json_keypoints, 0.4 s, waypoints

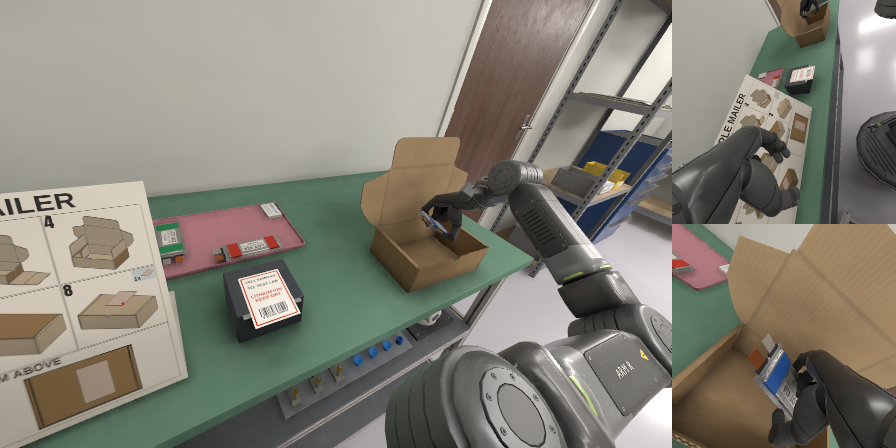R 166 -730 98, 0 0 -100, 86 -51 0, 26, tips 15 19 111, 16 75 113, 6 45 63, -10 43 56, -22 42 51. L 429 77 264, -5 17 -98, -25 95 17, 41, tips 15 -19 124, 24 -75 125, 7 -75 125, -10 -40 66, -21 -39 59. Base. Head -58 28. Camera 125 -80 461, 38 -75 -55, -84 -52 14
{"right": {"points": [165.9, -730.6, 217.7, 146.5, -718.9, 97.7, 185.8, -742.1, 97.7], "thumb": [15.4, 19.1, 111.2], "index": [16.2, 74.8, 113.4], "middle": [6.2, 44.7, 62.7], "ring": [-10.1, 43.3, 55.9], "little": [-22.0, 41.8, 51.1]}, "left": {"points": [434.9, 56.7, 382.2, 421.4, 105.9, 269.4, 436.6, 47.3, 258.7], "thumb": [14.7, -18.5, 124.2], "index": [23.6, -75.1, 125.2], "middle": [6.8, -74.9, 125.4], "ring": [-9.8, -40.0, 65.9], "little": [-21.5, -39.0, 59.3]}, "base": [0.0, 0.0, 0.000], "head": [-1.020, 0.496]}

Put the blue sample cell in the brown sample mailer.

{"right": {"points": [166.2, -731.3, 202.4, 152.9, -723.4, 82.4, 179.8, -739.2, 82.4], "thumb": [15.4, 23.0, 110.1], "index": [16.1, 71.1, 111.8], "middle": [6.0, 44.8, 62.8], "ring": [-10.3, 43.6, 55.7], "little": [-21.6, 41.9, 51.2]}, "left": {"points": [434.9, 56.8, 382.2, 421.4, 106.0, 269.3, 436.6, 47.6, 258.7], "thumb": [14.8, -18.3, 124.2], "index": [23.6, -75.2, 125.2], "middle": [6.8, -74.9, 125.3], "ring": [-9.9, -39.9, 65.9], "little": [-21.2, -39.1, 59.1]}, "base": [-0.1, 0.0, 0.000]}
